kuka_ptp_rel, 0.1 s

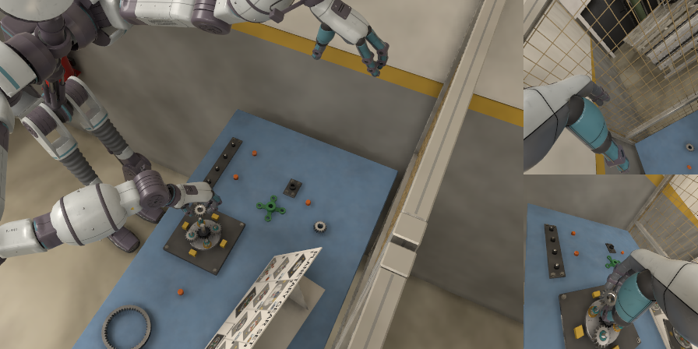R joints 95 52 -80 113 75 -53 7, 672 -98 123, 1 2 -100, 58 81 2, 35, tips 21 28 153, 34 82 155, 9 83 154. L joints 127 8 -35 42 22 -100 15, 951 188 669, 7 17 -98, -98 -15 -10, 119, tips 21 14 152, 30 -130 154, 6 -130 154. Torso joints 484. Camera 1253 -597 1458, -31 45 -84, 83 56 -1

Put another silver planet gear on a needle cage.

R: PTP_REL {A1 -0.65, A2 0.10, A3 -0.14, A4 -0.07, A5 -0.53, A6 0.54, A7 -0.13}
R: GRIP(19.7)
L: PTP_REL {A1 -0.02, A2 0.02, A3 0.00, A4 0.18, A5 0.00, A6 -0.12, A7 0.05}
